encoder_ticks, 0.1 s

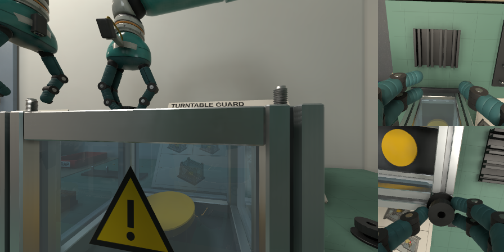R joints 144 39 -98 82 -54 83 174, 485 15 214, 1 0 -100, 30 95 0, 26, tips 0 -23 146, 12 20 147, -12 20 147. L joints 131 69 -84 94 -65 98 26, 497 194 237, -1 0 -100, 88 -48 -1, 43, tips 0 31 145, 12 -30 146, -12 -30 146. Torso joints 419. Base. Head -17 0. Camera 187 -27 174, 96 -30 0, -30 -96 0
3683,2494,928,2980,1430,2998,4023,26,0,-23,146,12,20,147,-12,20,147,3539,2835,1091,3115,1308,3163,2338,43,0,31,145,12,-30,146,-12,-30,146,419,0,0,2048,1853,2048

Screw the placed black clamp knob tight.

3683,2494,927,2980,1430,2998,4023,32,0,-27,146,12,24,146,-12,23,146,3539,2835,1091,3114,1308,3163,2338,44,0,31,145,12,-29,146,-12,-29,146,419,0,0,2048,1854,2048
